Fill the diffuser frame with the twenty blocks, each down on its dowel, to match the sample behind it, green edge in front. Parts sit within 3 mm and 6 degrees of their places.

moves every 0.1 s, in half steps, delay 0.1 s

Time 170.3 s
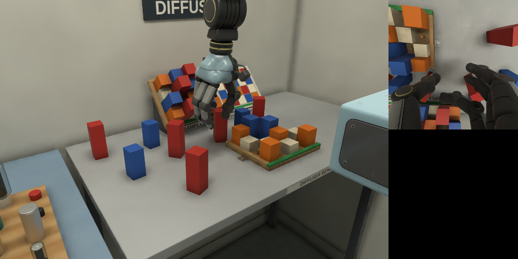C524 R506572441493600504419497441057t500458676i530537678m500539678r470483649e544402392

R403504454500496500500e437514459
R403504454500496500500
R403502454
R405500458500496500500
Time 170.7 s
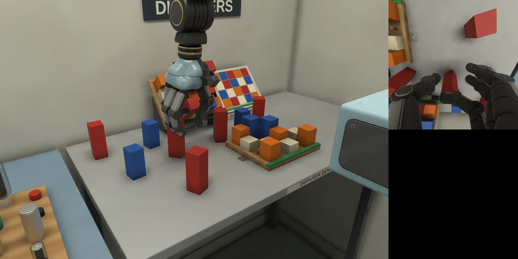C524 R487573432494600504420497440057t500458676i530537678m500539678r470483649e532405383

R402500464
R406500465500496498500
R412500467
R424502470e456522467
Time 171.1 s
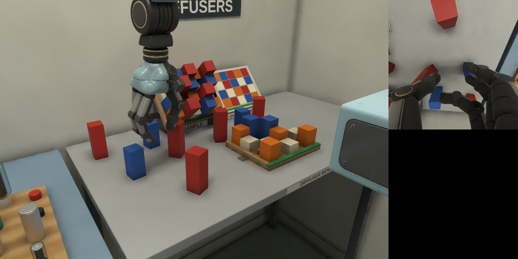C524 R467573424495600504422498438057t500458676i530537678m500539678r470483649e522409376

R436510475
R453522480
R471532486500498500500
R487536493
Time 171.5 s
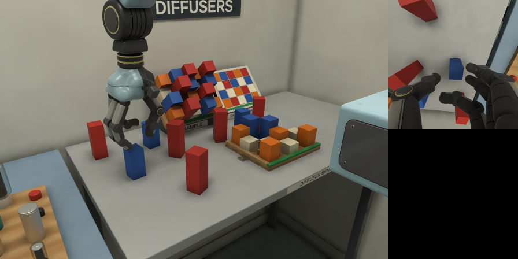C524 R457577420495600504422499437057t500458676i530537678m500539678r470483649e514415373

R496536498
R500532500
R502526500
R502514500
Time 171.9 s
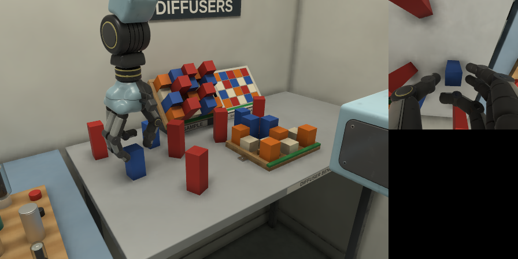C524 R456583420495600504422499437057t500458676i530537678m500539678r470483649e511419375

hold
hold
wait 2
R500500500t500513500m500491500
hold
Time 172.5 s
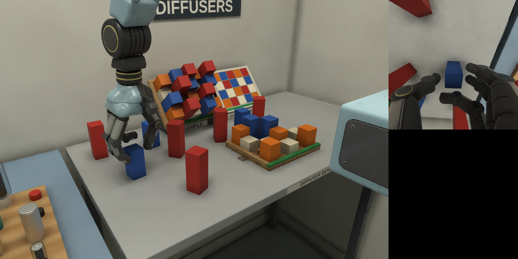C524 R457584420495600504422498437056t500459676i530537678m500538678r470483649e511419375

Rm500491500
Rm500492500
Rt500503500m500492500
Rt500504500m500491499
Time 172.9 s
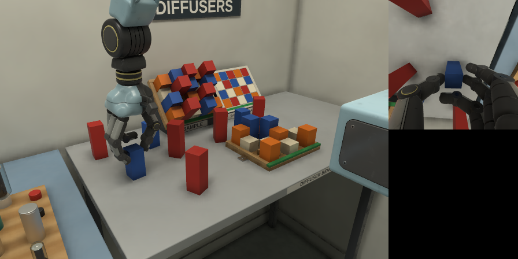C524 R456584420495600504422498437036t500469676i530537678m500529679r470483649e511419375

Rt500506500m500489498
Rt500508499m500488497
Rt500510498m500487496
Rt500511497
Rt500512496
hold
R500498500
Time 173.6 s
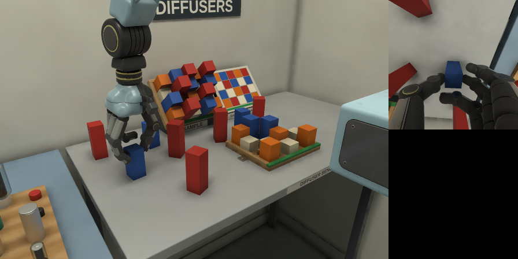C524 R457584420495600504422498437034t500471676i530537678m500529679r470483649e511419375

R500490500
R502480502
R502466502
R506460502
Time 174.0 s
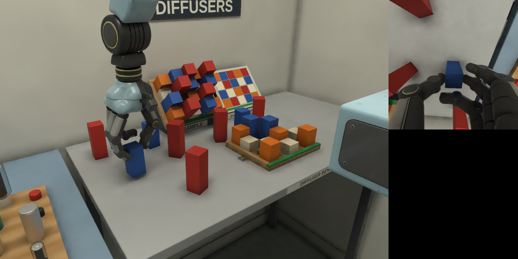C524 R457580420495600504422498437034t500472676i530537678m500529679r470483649e513417375

R518464505
R533470509
R553478514500502500500
R569484519e535470509
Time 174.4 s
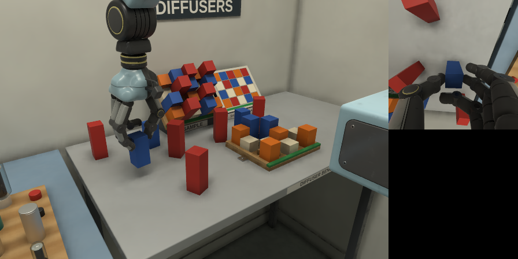C524 R463574422494600504422498437034t500472676i530537678m500529679r470483649e519411374

R587488521500502500500e543470515
R597488522500502500500e551468520
R602490524e556470524
R602488528500502500500e556472526
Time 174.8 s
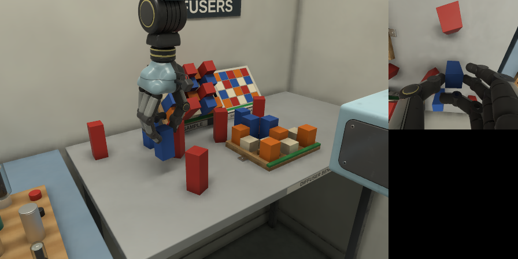C524 R482572426494600505421498438034t500472676i530537678m500529679r470483649e529405378

R602486526
R605484522498504498500
R603482522
R600482524
